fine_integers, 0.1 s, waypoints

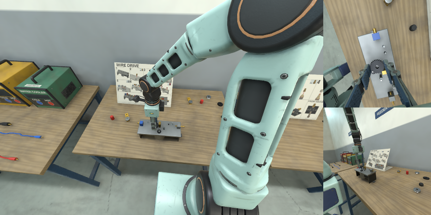R 344 217 140, 0 0 -100, 100 2 0, 39. Base. Camera -3 143 692, 64 6 -76, 10 -100 0
34368,21659,14042,21964,22439,14,3944,0,0,0

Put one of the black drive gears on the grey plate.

34368,21659,13242,22022,22317,-49,3011,47,-3,6
